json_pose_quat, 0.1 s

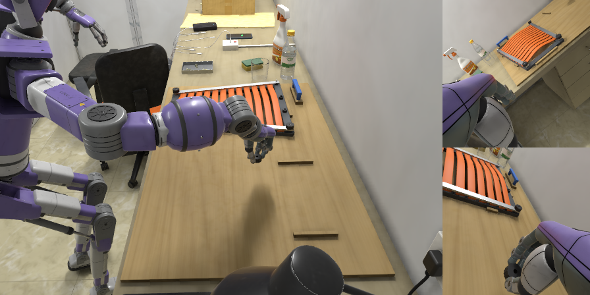R 568 -486 871, 1 -1 -100, 93 38 1, 18, tips 15 30 124, 24 62 125, 6 63 125, -10 43 55. L 295 362 985, 0 1 -100, -83 56 0, 96, tips 15 12 123, 21 -106 124, 4 -106 125, -13 -107 122. Base. Camera 140 -1110 1479, 36 71 -61, 88 -47 -3
{"right": {"position": [0.568, -0.486, 0.871], "rotation": [0.006, 0.558, 0.830, 0.000], "gripper": 0.018, "thumb": [0.015, 0.030, 0.124], "index": [0.024, 0.062, 0.125], "middle": [0.006, 0.063, 0.125], "ring": [-0.010, 0.043, 0.055]}, "left": {"position": [0.295, 0.362, 0.985], "rotation": [0.003, -0.468, 0.884, 0.003], "gripper": 0.096, "thumb": [0.015, 0.012, 0.123], "index": [0.021, -0.106, 0.124], "middle": [0.004, -0.106, 0.125], "ring": [-0.013, -0.107, 0.122]}, "base": [0.000, 0.000, 0.000]}

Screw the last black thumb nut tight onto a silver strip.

{"right": {"position": [0.570, -0.486, 0.870], "rotation": [0.005, 0.557, 0.830, -0.002], "gripper": 0.003, "thumb": [0.017, 0.051, 0.117], "index": [0.022, 0.052, 0.121], "middle": [0.006, 0.052, 0.120]}, "left": {"position": [0.297, 0.362, 0.984], "rotation": [0.001, -0.468, 0.884, 0.003]}, "base": [0.031, 0.001, 0.073]}
